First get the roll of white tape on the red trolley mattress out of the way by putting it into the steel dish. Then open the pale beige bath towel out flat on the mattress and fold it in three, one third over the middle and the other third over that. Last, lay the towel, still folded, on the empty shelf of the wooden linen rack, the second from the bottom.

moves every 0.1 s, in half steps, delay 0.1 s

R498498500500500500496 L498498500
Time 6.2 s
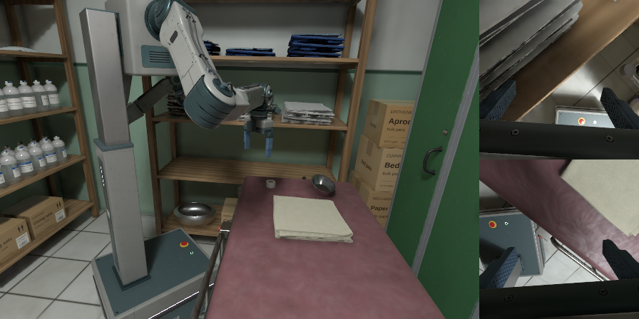C519 R521575485500600500561500421110e486519402 L438562622538588529561500421110e356562559

R500500508500504498500 L509496494501508494500
R504506522501510496493 L525492485503520485500
R509510533503514493500 L541490473505530476500
R512514538505516493495 L548486468506536470500
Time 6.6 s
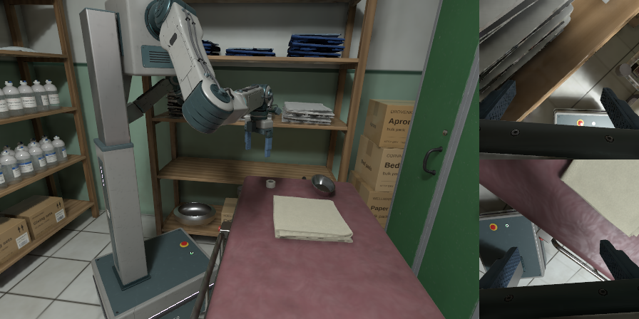C519 R522576487501600500559500419103e484522404 L440561620543586528556499417110e356561559

R513516544504518491500 L550484465506538468500
R514518548504520491495 L547482462508538468500
R517520554504524489500 L545480460509536465500
R520520557505526487493 L543480459509536465500
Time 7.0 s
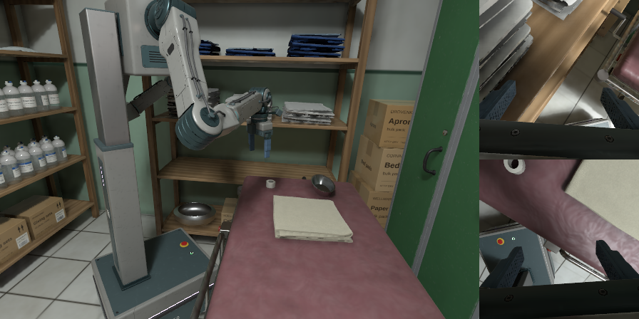C519 R525579494506600502550499413093e477536414 L449559614562576520537494407110e352560556

R521526565505530487500 L538482455509534463500
R525530572507534484495 L530486455509532465500
R527538580507536482500 L518494458510528467500
R529544584506538480500 L506506460509522474500
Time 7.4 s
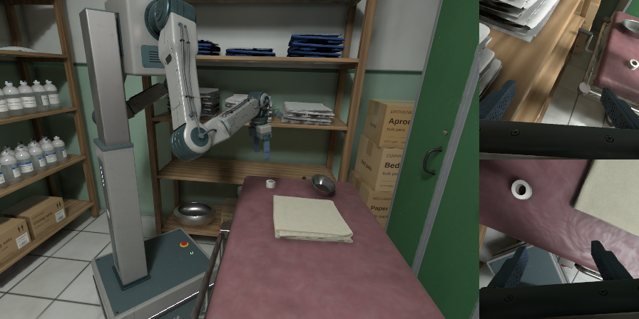C519 R529584504514599504534499406081e468551431 L455557607578561510517494402110e347557551

R529552584506538478500 L493522465509518482500
R529560582503538477500 L483538467507514493500
R527568580503536475500 L471556467507512503500
R527572580501536475500 L460572465504512511500
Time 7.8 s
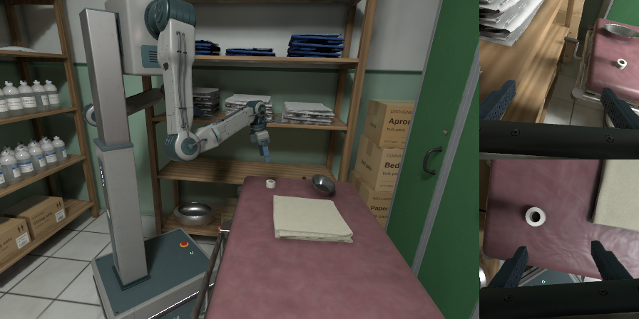C519 R534593518526597503513499401081e457562454 L454561601584554504507498400110e339553546

R525574581501536475500 L446590464504512522500
R526574578501536475500 L433604461503512532500
R521560563502528479500 L438590468502510530500
R512536538501516485500 L459558478500506520500
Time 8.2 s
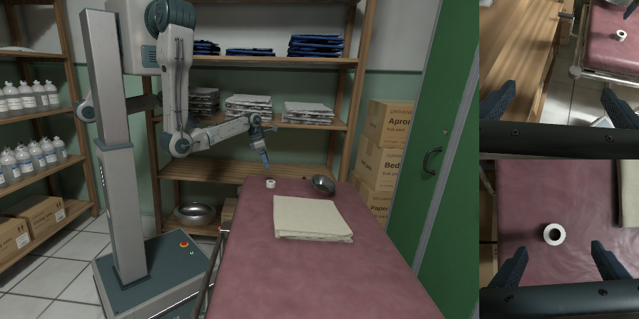C519 R538606531538592496492499400081e447565476 L446576596577564500500500400110e333548541

hold
hold
hold
hold
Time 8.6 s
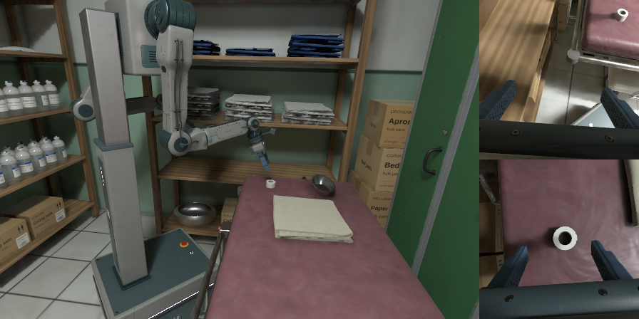C519 R539609534542591495488500401081e444565483 L442581594573568499498500400110e331546539

hold
hold
L500496500
hold
hold
R500498498
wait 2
R514532489
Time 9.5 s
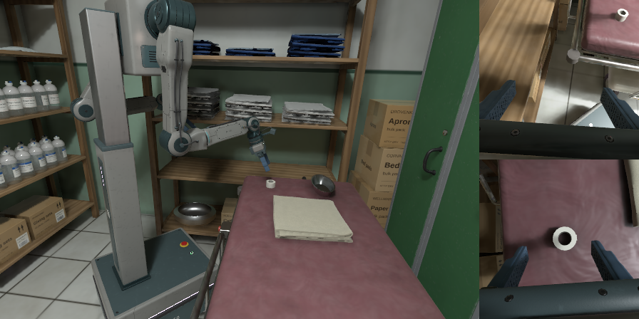C519 R539609534542591495488500401081e444565483 L442581594573568499498500400110e331546539

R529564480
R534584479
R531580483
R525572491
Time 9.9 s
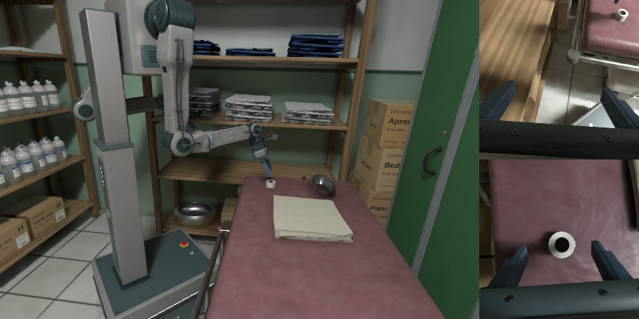C519 R543617532542591495488500401081e448565480 L442581594573568499498500400110e331546539

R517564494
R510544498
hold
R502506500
